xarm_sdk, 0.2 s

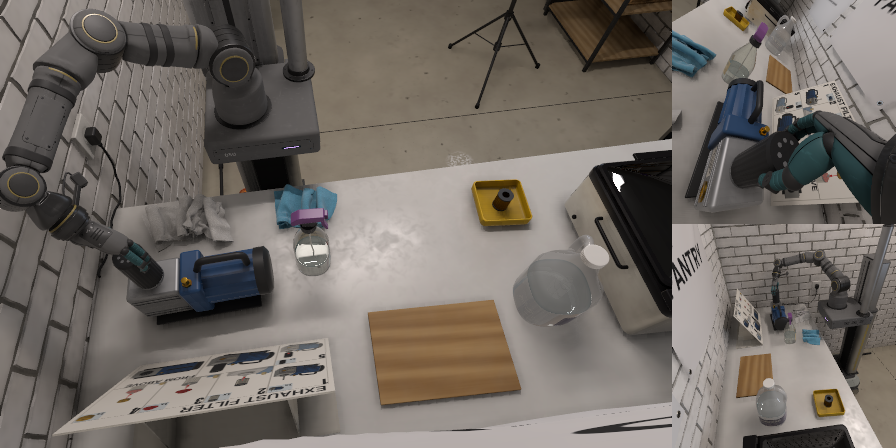R 491 -214 228, 0 0 -100, 52 85 0, 51, tips 13 7 105, 18 70 105, 3 70 105. Base. Camera 882 142 923, -51 6 -86, 14 99 -2
arm.set_servo_cartesian([490.8, -214.2, 228.0, -179.9, 0.1, 148.7])
arm.set_gripper_position(535)
arm.move_thumb(13.4, 6.6, 104.6)
arm.move_index(17.9, 69.6, 105.2)
arm.move_middle(3.3, 70.2, 105.0)
base.move(0.0, 0.0, 0.0)

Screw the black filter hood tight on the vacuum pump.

arm.set_servo_cartesian([490.4, -214.5, 229.7, -179.9, 0.1, 118.7])
arm.set_gripper_position(377)
arm.move_thumb(14.4, 35.6, 98.6)
arm.move_index(16.9, 51.6, 102.2)
arm.move_middle(3.3, 60.5, 104.0)
